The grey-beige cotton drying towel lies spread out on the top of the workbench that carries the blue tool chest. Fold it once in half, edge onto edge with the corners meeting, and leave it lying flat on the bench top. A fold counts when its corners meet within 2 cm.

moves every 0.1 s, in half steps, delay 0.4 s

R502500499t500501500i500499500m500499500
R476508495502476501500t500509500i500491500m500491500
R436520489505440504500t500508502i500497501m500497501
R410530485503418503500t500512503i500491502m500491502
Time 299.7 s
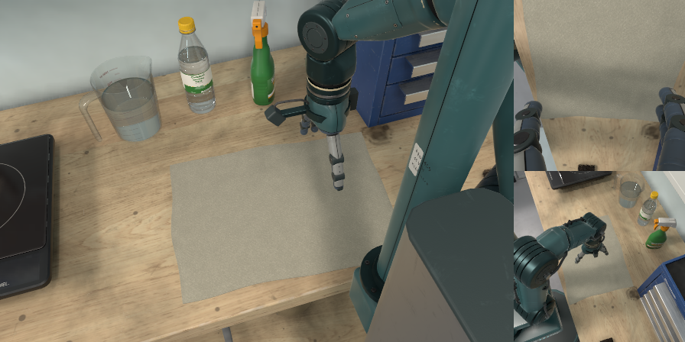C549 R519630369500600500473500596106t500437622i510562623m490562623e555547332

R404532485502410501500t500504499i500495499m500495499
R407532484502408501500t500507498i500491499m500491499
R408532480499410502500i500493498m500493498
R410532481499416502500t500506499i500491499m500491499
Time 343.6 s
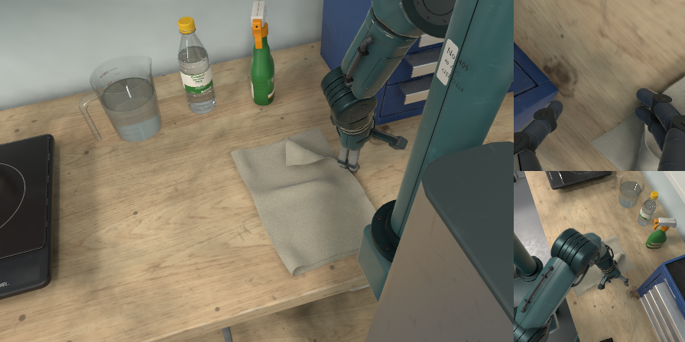C549 R540654396524589538454545424069t500458622i510541623m490541623e548553355

R436500497500482500500
R443506503500484500500
R465504504502490501500
hold
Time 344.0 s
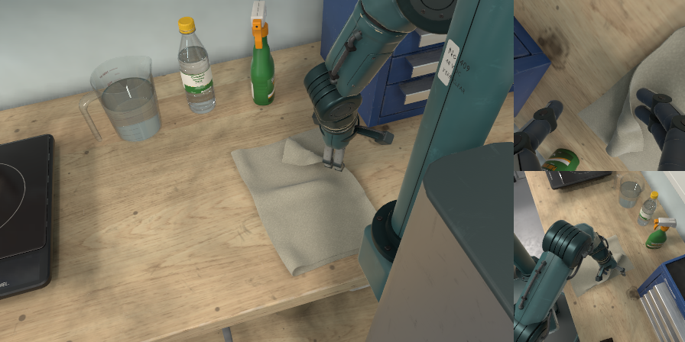C549 R532650393520589541461545420069t500458622i510541623m490541623e543549351

R502498499499498502500
hold
hold
R495514503500502500500
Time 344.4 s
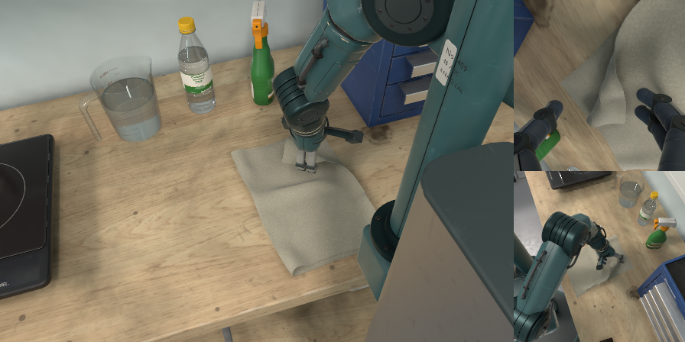C549 R518650393515589543472545416069t500458622i510541623m490541623e536552350

R488526507500504500500
R489530507502506501500
R496524505502504501500
R507514511500504500500
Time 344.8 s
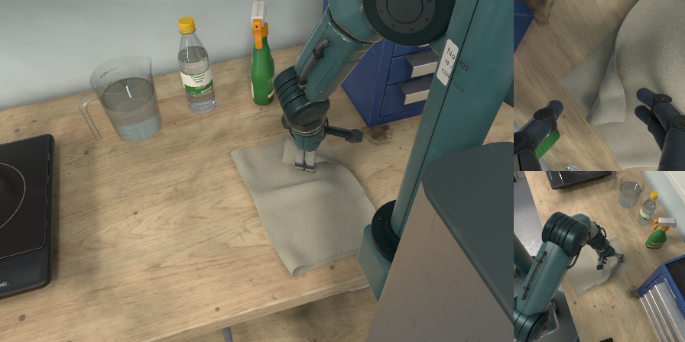C549 R518650393514589543472545415069t500458622i510541623m490541623e537552350

R518504518500504500500
R523498522500504500500
R524494524499506502500
R523492528499508502500
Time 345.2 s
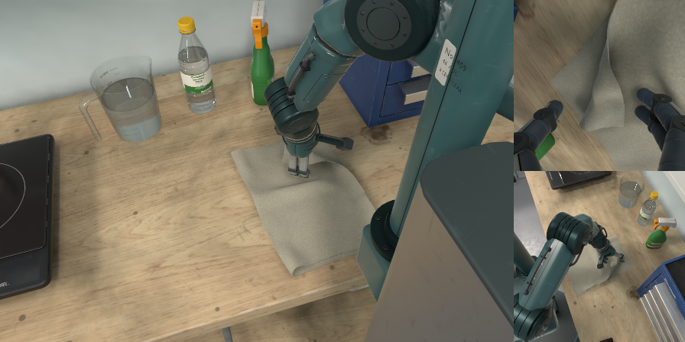C549 R515656395516589543470545416069t500458622i510541623m490541623e533557352

R526492531502508501500
R528494532502508501500
R532494533500510500500
R531494535500510500500
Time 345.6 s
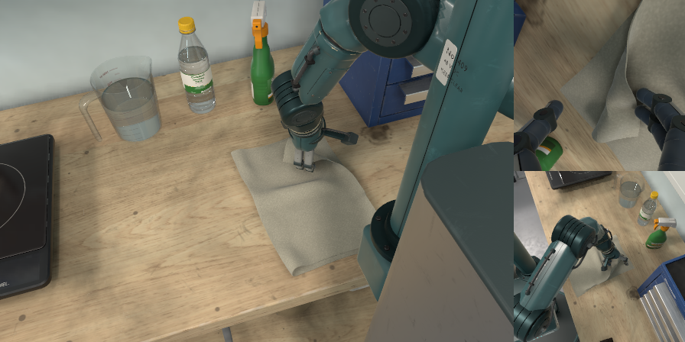C549 R519656400517589541466545417069t500458622i510541623m490541623e535558355

R531498537500508500500
R531500537500508500500
R531500535502510501500
R530500532502508501500
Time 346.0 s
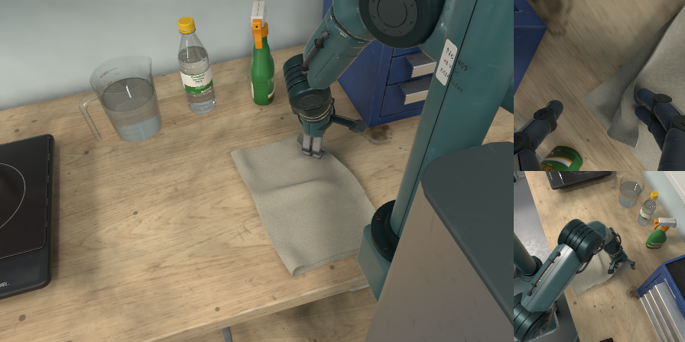C549 R524655407520589540461545420069t500458622i510541623m490541623e539558359

R527500529500504500500
R516498517500502500500
hold
hold
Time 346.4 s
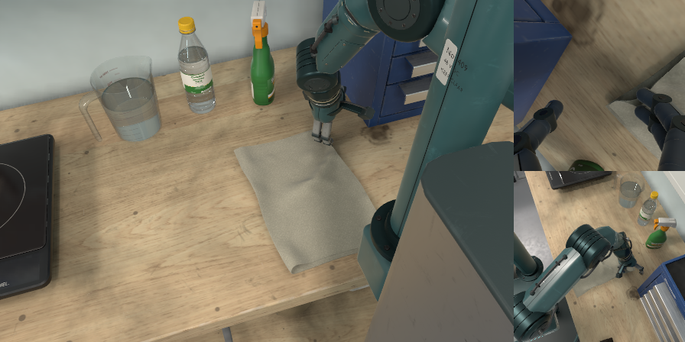C549 R531655415523589539455545423069t500458622i510541623m490541623e542560364

R503500497
R503496497
R504478495
R504458489t500497500i500503500m500504500
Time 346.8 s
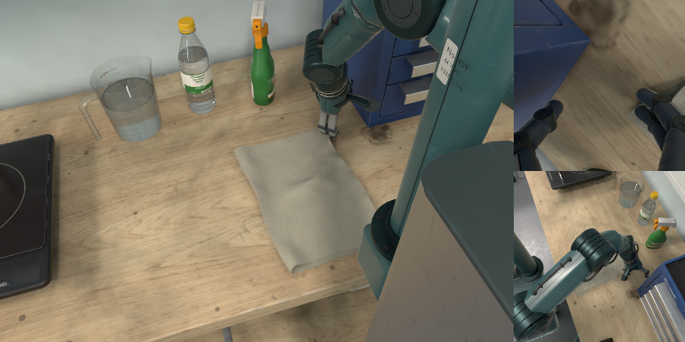C549 R534655420523589538454545424069t500458622i510541623m490541623e544561366

R501436471489500507500t500495500i500505500m500505500
R494422450477500514500t500497500i500503500m500503500
R490422432472500516500t500490500i500510500m500509500
R487430419470500516500t500483500i500517500m500517500
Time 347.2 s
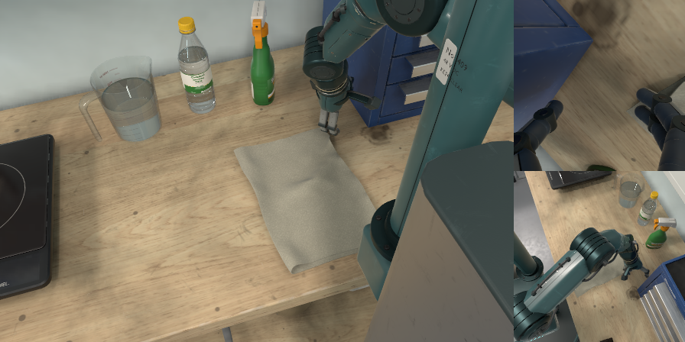C549 R534652419523589539454545424069t500458622i510542623m490541623e544560366

R484442409470500516500t500486500i500513500m500513500
R483454407469502518500t500493500i500509499m500509499
R483466411472500516500t500496500
R488476423474500515500t500498500
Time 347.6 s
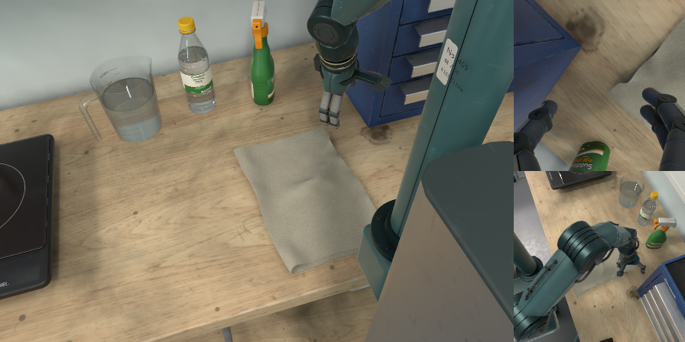C549 R532637408515596525450529418086t500449622i510550624m490550624e549545360

R493486454483500509500
R499496483m500501500
R501500496
hold
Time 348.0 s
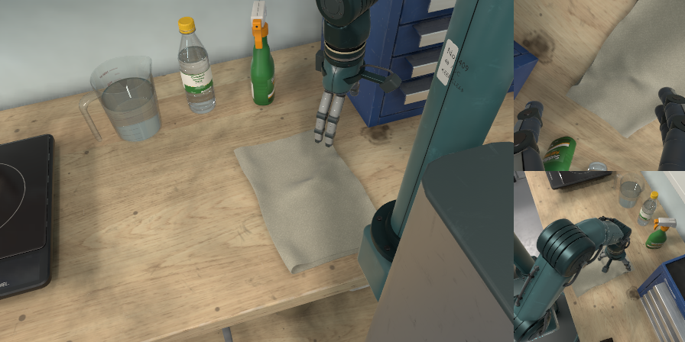C549 R528628389503600505448506415106t500437622i510562623m490562623e554535352

hold
hold
hold
hold
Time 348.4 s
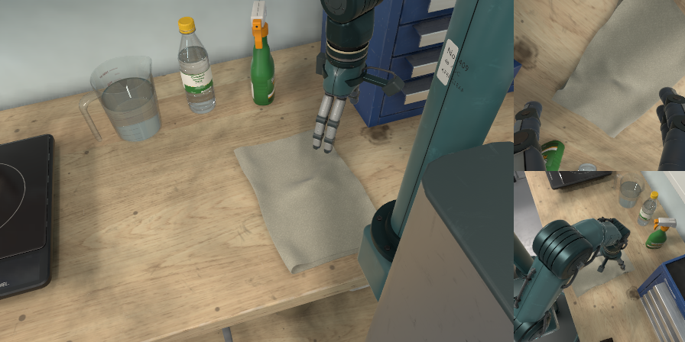C549 R527627385500600500448500414106t500437622i510562623m490563623e555533350

hold
hold
hold
hold
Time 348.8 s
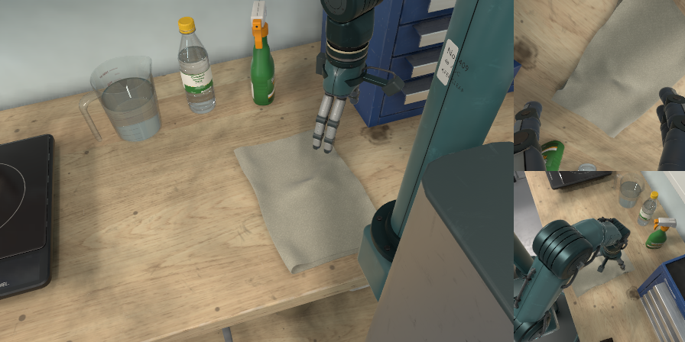C549 R527627385500600500448500414106t500437622i510562623m490563623e555533350

hold
hold
hold
hold
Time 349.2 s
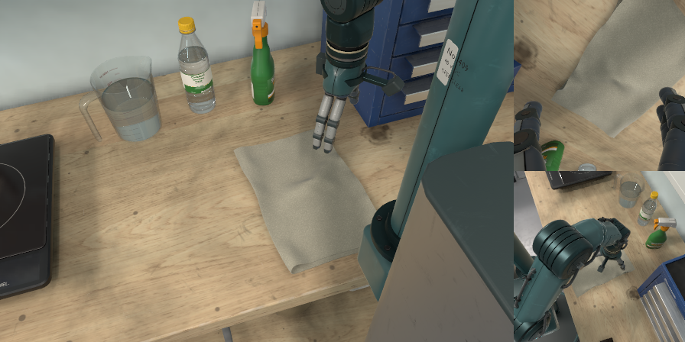C549 R527627385500600500448500414106t500437622i510562623m490563623e555533350

done
